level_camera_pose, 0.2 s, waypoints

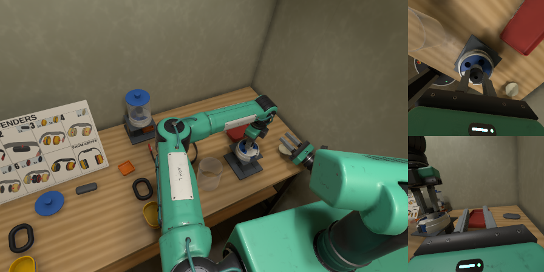R 452 853 725, -68 -18 71, 72 0 70, 33. L 284 838 668, 0 100 0, 61 0 79, 29. Base. Camera 995, 8 77 63, 99 -10 0
R613713431432482571572500570033 L571710417500600500561500579029 B500500500

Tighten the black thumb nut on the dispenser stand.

L571710417500600500568500574000
